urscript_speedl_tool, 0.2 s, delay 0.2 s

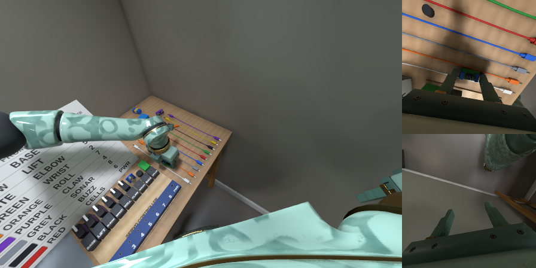R 479 392 87, 0 100 0, -100 0 6, 71. L -138 515 256, 1 100 0, 88 -1 -48, 51. Base. Camera 537, 0 78 62, 100 0 0

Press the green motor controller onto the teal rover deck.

speedl(in_tool([0.000, 0.000, 0.000, 0.00, 0.00, 0.00]), a=5) # right
rq_move(90) # right
speedl(in_tool([0.000, -0.002, 0.002, 0.00, 0.00, 0.00]), a=5) # left
rq_move(137) # left
set_base([0.000, 0.000, 0.00])
